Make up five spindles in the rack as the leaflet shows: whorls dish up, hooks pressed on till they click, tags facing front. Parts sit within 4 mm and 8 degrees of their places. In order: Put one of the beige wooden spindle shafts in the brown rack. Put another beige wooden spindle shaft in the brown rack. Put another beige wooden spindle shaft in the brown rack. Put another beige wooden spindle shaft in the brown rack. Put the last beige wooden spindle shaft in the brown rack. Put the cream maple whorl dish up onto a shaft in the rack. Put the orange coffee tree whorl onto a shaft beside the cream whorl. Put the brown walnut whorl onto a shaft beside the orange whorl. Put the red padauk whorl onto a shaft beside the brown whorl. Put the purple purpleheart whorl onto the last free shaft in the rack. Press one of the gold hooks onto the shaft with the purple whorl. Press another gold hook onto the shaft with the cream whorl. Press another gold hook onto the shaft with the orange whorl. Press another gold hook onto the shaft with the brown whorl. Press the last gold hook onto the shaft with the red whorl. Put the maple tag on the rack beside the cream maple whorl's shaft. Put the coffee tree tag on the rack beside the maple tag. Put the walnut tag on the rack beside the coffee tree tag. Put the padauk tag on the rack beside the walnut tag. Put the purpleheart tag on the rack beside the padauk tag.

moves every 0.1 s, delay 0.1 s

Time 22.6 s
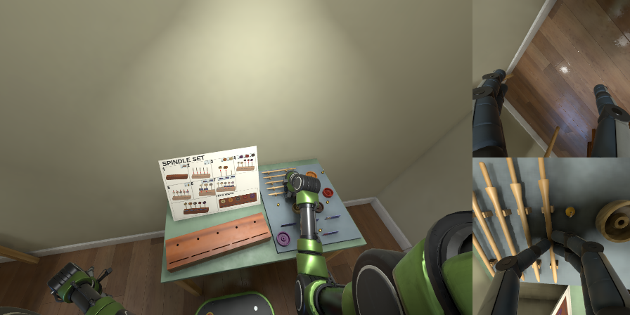C548 R562702374498599514514514402001t500491644i512509647m488509647e552657264 L349743285467591526566541438126t500575645i512426647m488426647e428657244 E491549

Rt500519490
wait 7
R500497499
R500494499
R500489500
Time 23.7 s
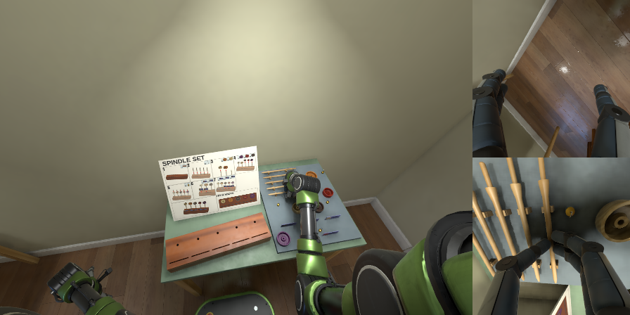C548 R562702374498599514514514402001t500491644i512508647m488509647e552657264 L349743285467591526566541438126t500575645i512426647m488426647e428657244 E491549

R500486500
R500487500
R500490499
R500494499
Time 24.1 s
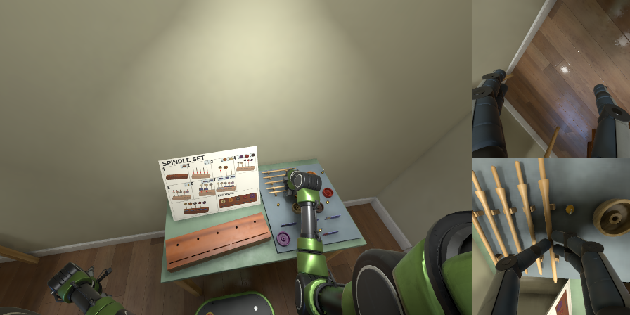C548 R562698374498599514514514402001t500491644i512508647m488509647e552657265 L349743285467591526566541438126t500575645i512426647m488426647e428657244 E491549

hold
hold
hold
R501495498501499500500
R501490496502498499500t500518492
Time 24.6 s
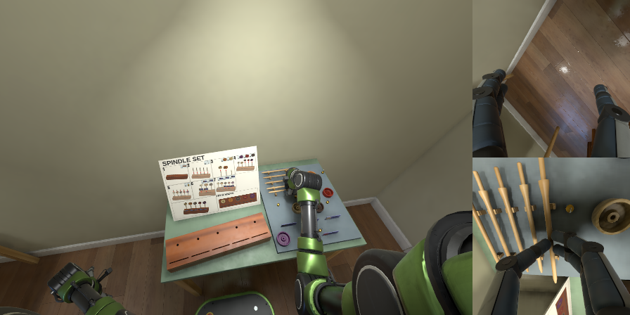C548 R562697374498599514514514402000t500491644i512508647m488509647e552657265 L349743285467591526566541438126t500575645i512426647m488426647e428657244 E491549

R501480492505495498500
R500473489508493496500t500512494i500489495m500489495
R500500499500500500500t500512493
Rt500512493i500488494
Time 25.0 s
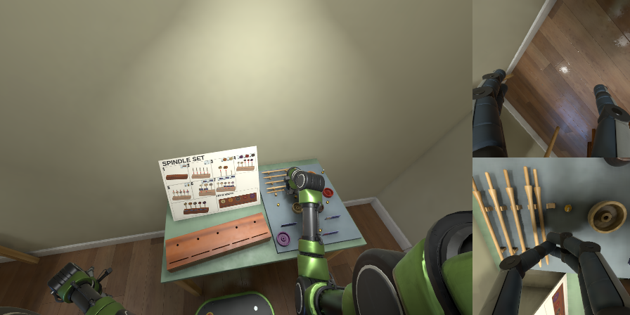C548 R562691373499598519519519404000t500498641i512502644m488502644e552658261 L349743285467591526566541438126t500575645i512426647m488426647e428657244 E491549

Rm500488494
Rt500512493
hold
hold
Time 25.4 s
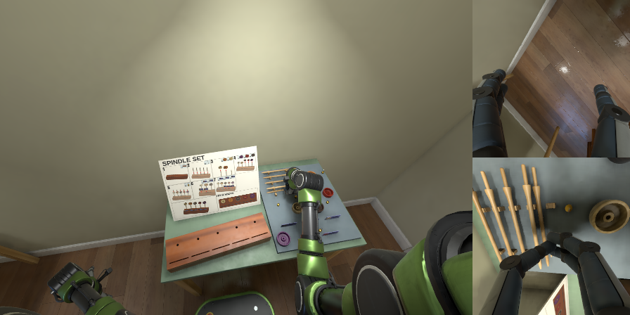C548 R562694374499599516517516403000t500499641i512502644m488502644e552657263 L349743286467591526566541438126t500575645i512426647m488426647e428657244 E491549

R501499499t500508496i500492496m500492496
R501499501499500500500t500497500i500502499m500502499
R500500505497501500500t500486504i500512502m500512502
R500501508495501500500t500484504i500514502m500514502
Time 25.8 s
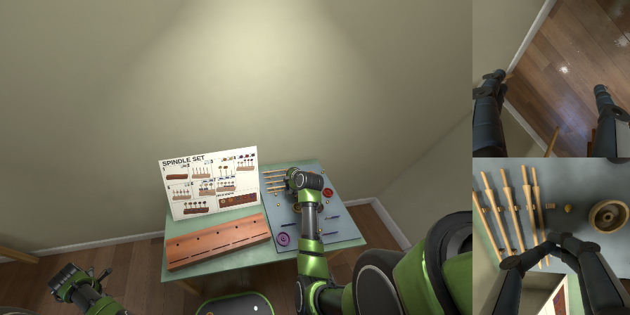C548 R562694374499599516517516403000t500498641i512503645m488503645e552657264 L349743286467591526566541438126t500575645i512426647m488426647e428657244 E491549

R499502511493501499500
R498502513492500499500
R498502514491500499500
R498502514491501499500
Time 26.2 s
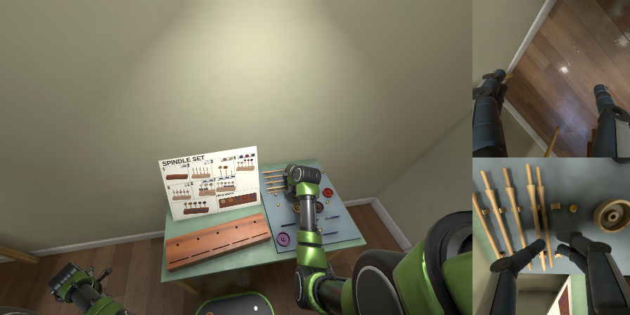C548 R561695377500600509516509402016t500482645i512516647m488516647e553656270 L349743286467591526566541438126t500575645i512426647m488426647e428657244 E491549

R499502513491501499500
R498504512492501499500
R498507509494501499500
R499511506496501500500
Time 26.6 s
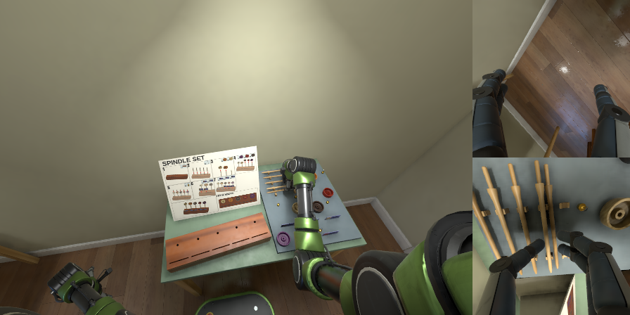C548 R561696382501600498515498401018t500482645i512517647m488517647e554654280 L349743285467591526566541438126t500575645i512426647m488426647e428657244 E491549

R500513502498500500500
R501513500499500500500
R501511499
R500508499
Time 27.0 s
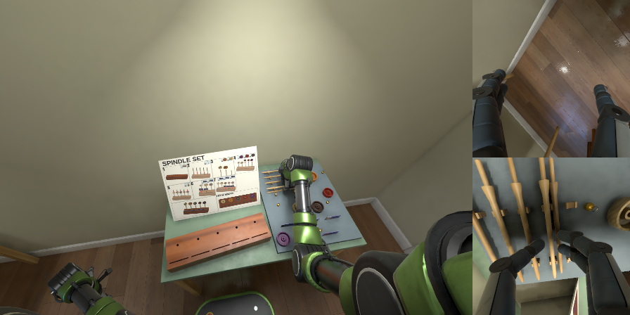C548 R560700383501600494515494401018t500482645i512517647m488517647e554653283 L349743285467591526566541438126t500575645i512426647m488426647e429657244 E491549

hold
hold
R501500499
hold
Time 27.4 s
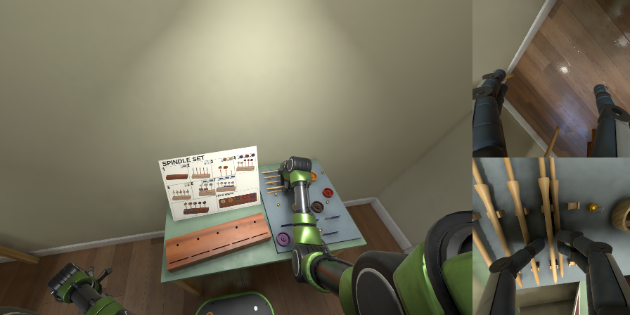C548 R560702383501600494514494401018t500482645i512517647m488517647e554653283 L349743285467591526566541438126t500575645i512426647m488426647e428657244 E491549

hold
R501500499
hold
R501501499
R501501499500499500500
hold
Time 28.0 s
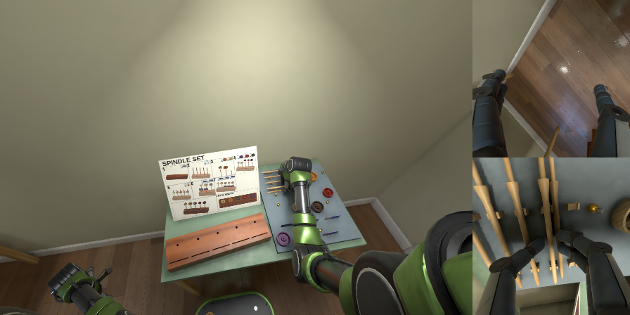C548 R561702383501600494514494401018t500482645i512517647m488517647e554653283 L349743285467591526566541438126t500575645i512426647m488426647e428657244 E491549

hold
hold
Rt500505500i500495500m500495500
hold
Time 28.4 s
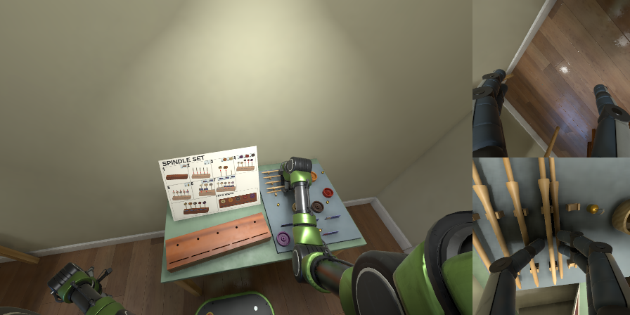C548 R561703383501600494515494401018t500482645i512517647m488517647e554653283 L349743285467591526566541438126t500575645i512426647m488426647e428657244 E491549

Rt500505500i500495500m500495500
Rt500505500i500499500m500501500
Rt500505500m500501499
Rt500501499i500497499m500497499
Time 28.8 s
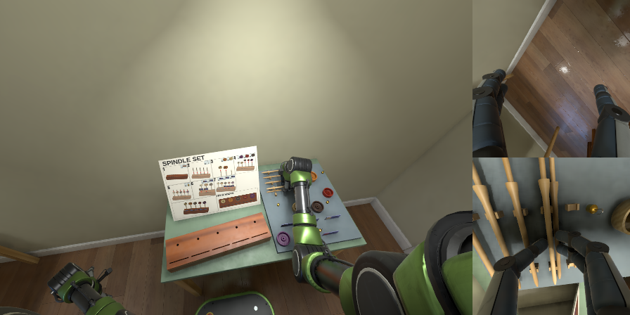C548 R561703383501600494515493401010t500487646i512514647m488514647e554653284 L349743286467591526566541438126t500575645i512426647m488426647e428657244 E491549

Rt500503498i500493498m500494499
Rt500507496i500490496m500491497
Rt500509496i500489496m500489497
Rt500509496m500490496
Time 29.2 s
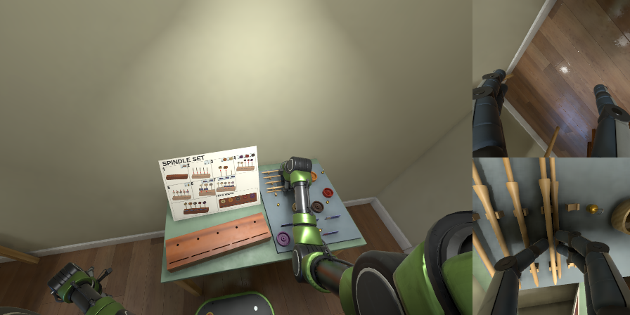C548 R561703383501600493515493401008t500489645i512514647m488514647e554653284 L349743285467591526566541438126t500575645i512426647m488426647e428657244 E491549

hold
hold
hold
hold
hold
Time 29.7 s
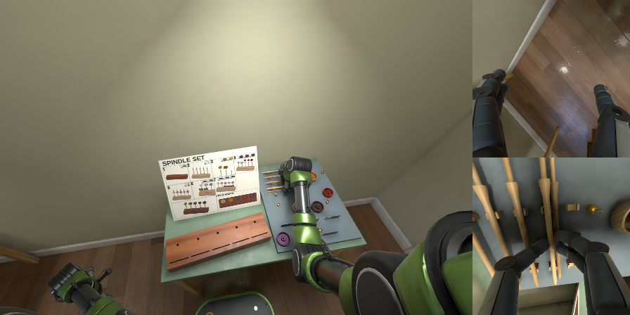C548 R561703383501600493515493401008t500489644i512514647m488514647e554653284 L349743286467591526566541438126t500575645i512426647m488426647e428657244 E491549

hold
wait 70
R500500500499500500500
R500501500498500500500
R500501500496500500500
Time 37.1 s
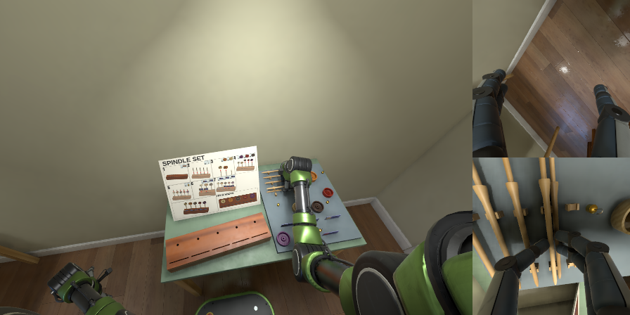C548 R561702383501600492515492401007t500489644i512514647m488514647e554653284 L349743286467591526566541438126t500575645i512426647m488426647e428657244 E491549

R501501500495500500500
R501501500494500499500
R501501500494500499500
R500501500494500499500m500495498
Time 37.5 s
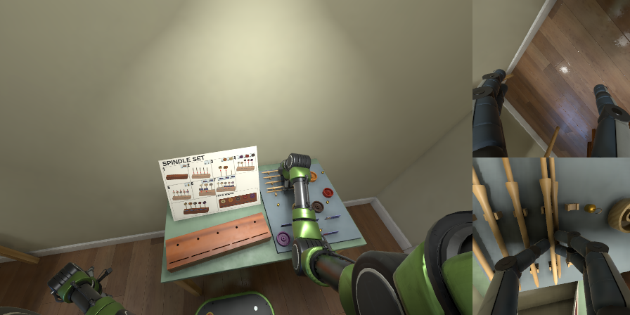C548 R561702383502599486515486402004t500490644i512513647m488511646e554651287 L349743286467591526566541438126t500575645i512426647m488426647e428657244 E491549

R500501499494500499500
R500501499495500499500i500494498m500494498
R500502499496500500500
hold
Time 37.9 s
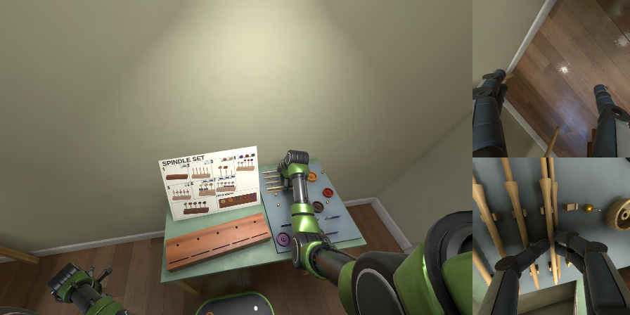C548 R561703383503598480515479403003t500490644i512511646m488511646e554650291 L349743285467591526566541438126t500575645i512426647m488426647e428657244 E491549

hold
hold
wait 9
R500500498
hold
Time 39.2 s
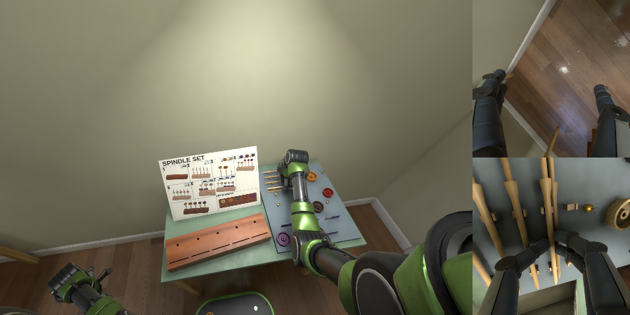C548 R561703383503598478515478404003t500490644i512511646m488511646e554649292 L349743285467591526566541438126t500575645i512426647m488426647e429657244 E491549

R500498498
R500497499
R500496499
R500496499
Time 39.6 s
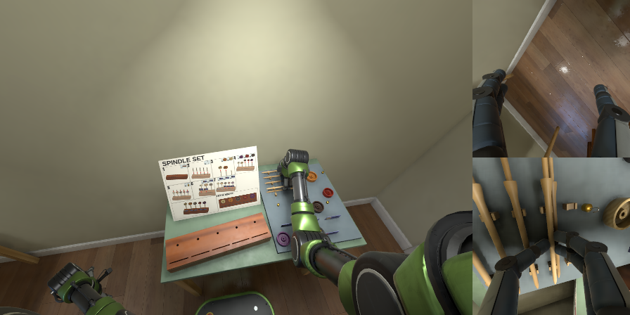C548 R560702383503598478515478404003t500490644i512511646m488511646e554649292 L349743285467591526566541438126t500575645i512426647m488426647e428657244 E491549

hold
hold
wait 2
Rt500508496
hold
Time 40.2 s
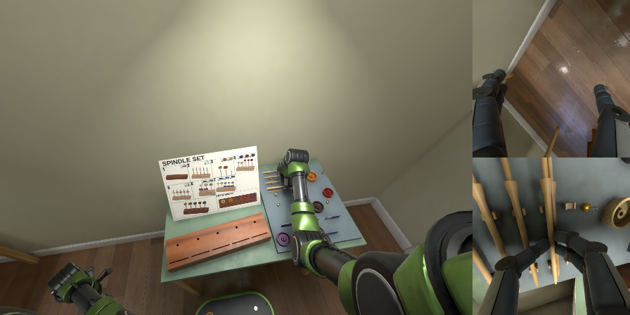C548 R560702383503598478515478404003t500490644i512511646m488511646e554649292 L349743285467591526566541438126t500575645i512426647m488426647e428657244 E491549

hold
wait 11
R501495500
R501490499
R501482496502498499500
